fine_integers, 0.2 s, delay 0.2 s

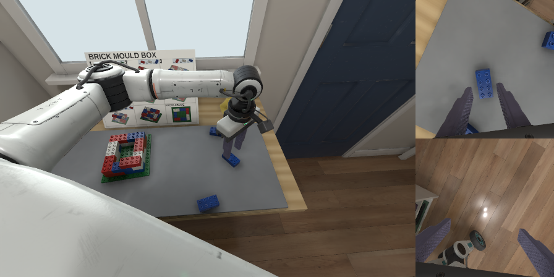R 271 -500 121, 0 0 -100, -71 -71 0, 128. L 468 69 72, 0 0 -100, -90 44 0, 45. Base. Head 22 51. Camera 141 29 530, 58 24 -78, 38 -93 0
27125,-49962,12078,29030,-12003,36,12800,46777,6862,7220,-16583,26650,2,4548,0,0,0,3845,8905

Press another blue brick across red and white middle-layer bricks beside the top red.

27121,-49968,12074,29030,-12003,37,12800,46700,6957,3258,-16576,26645,-16,4548,-9,2,3,3828,8898
